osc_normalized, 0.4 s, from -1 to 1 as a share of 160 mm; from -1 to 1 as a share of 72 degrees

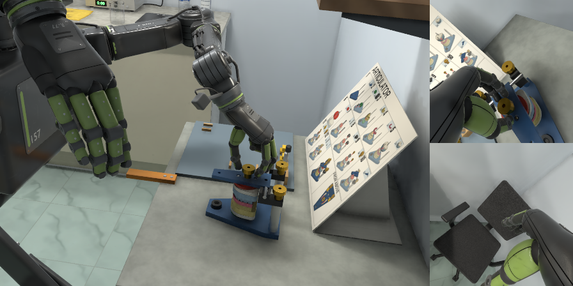R 356 -309 379, 0 0 -100, 86 -51 0, 96, tips 15 -12 123, 21 106 124, 4 106 125, -13 107 122, -28 104 102. L 508 88 129, 0 0 -100, -99 15 0, 30, tips 15 -24 124, 24 -69 125, 6 -69 126, -10 -40 65, -21 -40 59. Base. Camera 583 -726 645, -16 85 -49, 97 22 7

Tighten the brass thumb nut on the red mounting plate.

[0.001, -0.005, -0.002, 0.000, 0.000, 0.000, -1.00, 0.000, 0.000, 0.000, 0.000, 0.000, 0.000, 0.000, 0.000, 0.000, 0.000, 0.000, 0.000, 0.000, 0.000, 0.000, 0.001, -0.010, 0.000, -0.002, -0.004, 0.591, 0.37, 0.000, 0.000, 0.000, 0.000, 0.000, 0.000, 0.000, 0.000, 0.000, 0.000, 0.008, 0.007, -0.002, 0.007, 0.005, 0.000, 0.000, 0.000]
